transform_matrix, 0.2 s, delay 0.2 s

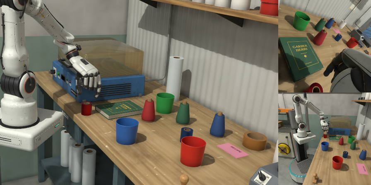R 243 329 113, 0 0 -100, 99 -16 0, 46, tips 21 20 176, 21 112 178, 9 62 105, -14 57 94, -31 56 85. Camera 899 -1310 715, -22 92 -31, 96 26 8
matrix: 0.159 0.987 0.000 0.243 0.987 -0.159 -0.002 0.329 -0.002 0.000 -1.000 0.113; gripper: 0.046; thumb: 0.021 0.020 0.176; index: 0.021 0.112 0.178; middle: 0.009 0.062 0.105; ring: -0.014 0.057 0.094; little: -0.031 0.056 0.085

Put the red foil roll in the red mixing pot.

matrix: 0.159 0.987 0.000 0.243 0.987 -0.159 -0.002 0.328 -0.002 0.000 -1.000 0.070; index: 0.022 0.113 0.178; ring: -0.014 0.057 0.093; little: -0.030 0.056 0.084
